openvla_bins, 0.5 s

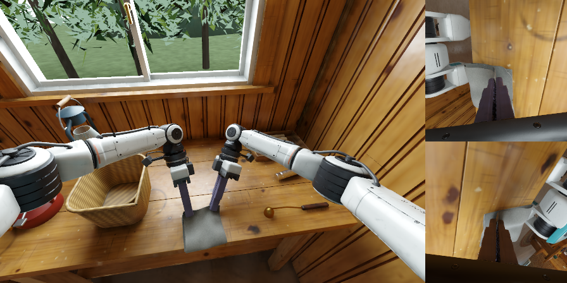R 3 221 562, -31 95 3, 28 12 -95, 3. L -78 228 536, 19 97 17, -28 -12 95, 3. Camera 558, 0 -76 -64

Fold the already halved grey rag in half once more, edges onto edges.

123 126 131 127 128 128 33 124 127 128 128 128 128 33
